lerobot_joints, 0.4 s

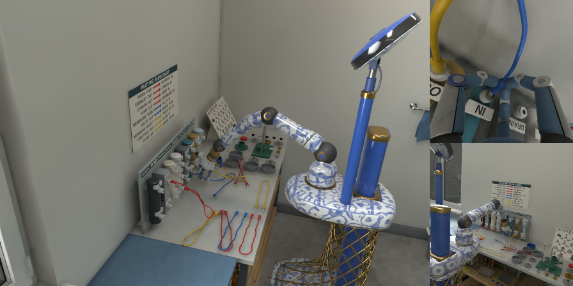R joints 16 61 20 76 -39 21 -73, 733 -37 64, 45 0 -89, -11 99 -6, 8, tips 0 -14 131, 8 9 131, -3 9 131. Torso joints 593. Base. Camera 150 1716 1158, 25 -87 -43, -96 -28 2
{"j1.pos": 15.8, "j2.pos": 61.2, "j3.pos": 20.0, "j4.pos": 76.2, "j5.pos": -38.9, "j6.pos": 20.9, "j7.pos": -73.2, "grip.pos": 6, "thumb_x.pos": 0.0, "thumb_y.pos": -14.3, "thumb_z.pos": 131.3, "index_x.pos": 8.1, "index_y.pos": 8.8, "index_z.pos": 131.4, "middle_x.pos": -3.5, "middle_y.pos": 9.4, "middle_z.pos": 130.9, "t1.pos": 593.0, "forward.pos": 0.0, "left.pos": 0.0, "turn_left.pos": 0.0}

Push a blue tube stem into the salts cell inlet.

{"j1.pos": 15.3, "j2.pos": 61.3, "j3.pos": 20.7, "j4.pos": 72.7, "j5.pos": -36.5, "j6.pos": 23.7, "j7.pos": -70.9, "grip.pos": 13, "thumb_x.pos": 0.0, "thumb_y.pos": 9.6, "thumb_z.pos": 112.3, "index_x.pos": -18.0, "index_y.pos": -10.3, "index_z.pos": 100.3, "middle_x.pos": 18.4, "middle_y.pos": -10.7, "middle_z.pos": 100.9, "t1.pos": 593.2, "forward.pos": 0.0, "left.pos": 0.0, "turn_left.pos": 0.0}
